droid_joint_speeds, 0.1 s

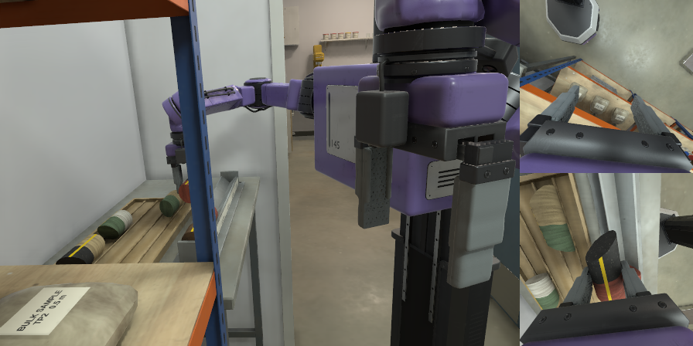R joints 102 83 77 123 -54 -107 8, 404 -336 109, -2 1 -100, -92 40 2, 51. L joints 134 97 77 126 0 -164 108, 329 400 270, 0 0 -100, 0 100 0, 94. Torso joints 758. Base. Camera 527 618 403, -30 -91 -27, -94 33 -5

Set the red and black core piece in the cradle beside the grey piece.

[-0.05, 0.40, -0.12, 0.39, -0.23, 0.09, -0.04, 0.57, 0.00, 0.00, -0.01, 0.00, -0.01, 0.00, -0.01, 0.00, 0.000, 0.000, 0.000, 0.00]
